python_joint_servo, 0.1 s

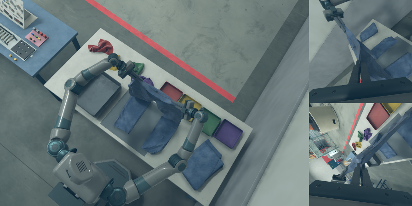R joints 80 28 -40 56 103 -91 77, 792 -159 1407, 10 82 -57, -72 -34 -61, 5. L joints 88 34 -63 69 108 -76 -86, 787 132 1408, 21 -71 -67, -79 28 -54, 5. Torso joints 940. Base. Camera 205 -327 2976, 30 16 -94, 59 -80 5
right.servo_j([1.391, 0.482, -0.701, 0.978, 1.803, -1.588, 1.351])
right.gripper.move(0.005)
left.servo_j([1.535, 0.588, -1.092, 1.198, 1.890, -1.325, -1.498])
left.gripper.move(0.005)
torso.move(0.940)
base.move(0.000, 0.000, 0.000)

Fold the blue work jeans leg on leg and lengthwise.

right.servo_j([1.392, 0.483, -0.701, 0.981, 1.803, -1.588, 1.352])
right.gripper.move(0.007)
left.servo_j([1.536, 0.589, -1.092, 1.200, 1.889, -1.325, -1.498])
left.gripper.move(0.007)
